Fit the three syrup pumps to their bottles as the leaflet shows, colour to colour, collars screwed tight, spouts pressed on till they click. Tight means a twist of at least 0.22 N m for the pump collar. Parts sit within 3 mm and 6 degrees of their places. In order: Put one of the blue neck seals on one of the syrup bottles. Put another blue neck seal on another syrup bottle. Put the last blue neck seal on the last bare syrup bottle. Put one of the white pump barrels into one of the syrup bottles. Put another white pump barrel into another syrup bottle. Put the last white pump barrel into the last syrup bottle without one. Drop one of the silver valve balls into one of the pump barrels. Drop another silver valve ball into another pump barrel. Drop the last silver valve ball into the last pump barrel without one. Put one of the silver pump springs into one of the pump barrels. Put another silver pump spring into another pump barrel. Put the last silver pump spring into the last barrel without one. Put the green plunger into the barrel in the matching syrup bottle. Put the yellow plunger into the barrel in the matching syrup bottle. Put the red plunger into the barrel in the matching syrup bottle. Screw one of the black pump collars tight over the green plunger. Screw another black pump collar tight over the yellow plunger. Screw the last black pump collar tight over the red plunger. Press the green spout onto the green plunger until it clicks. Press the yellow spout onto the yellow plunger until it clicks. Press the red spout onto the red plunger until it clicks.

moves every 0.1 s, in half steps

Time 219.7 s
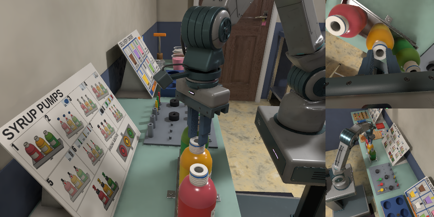C527 R519573358500600500445500584024e575482426

R501458512500502500500
R502446523500506500500
R502450543500510500504
R503468565500512500500
R503494588501512498500
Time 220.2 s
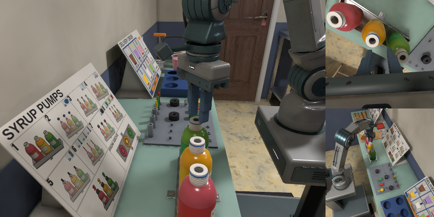C527 R520562364499600500450500586028e582478429

R503514603499512497500
R505526613498514499500
R506528615500516500500
R506528615500516500500
R504528614500514500500
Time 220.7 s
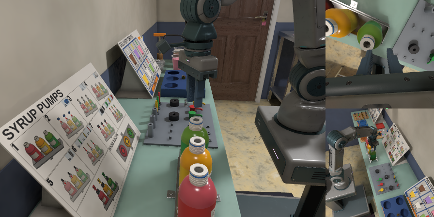C527 R521567392500600499462500593028e594474435

R504530614500514500500
R505528613501516498500
R505528613501516498500
R504528614502514501500
R506530615502514501500
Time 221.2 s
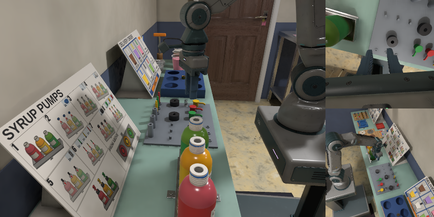C527 R522573418500600499474501596028e598473440

R507530613500516500500
R504530614501516498500
R504530614501516498500e487506527
R505530613500514500500
R505528613500516500500
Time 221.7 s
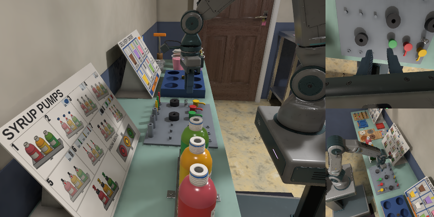C527 R524581449500600499488501599028e596474448

R505528613500514500500
R502530614502514501500
R506534611502516501500
R506540602500516500500
R503552583500514500500
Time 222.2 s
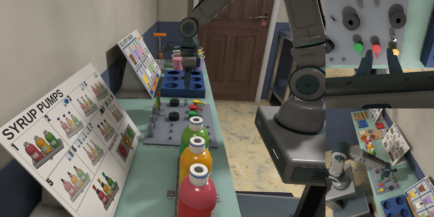C527 R525589476500600499502501600028e591478459

R502568558501512498500
R501566531502510501500
R500556513502506501500
R500534504500504500500
R499518502
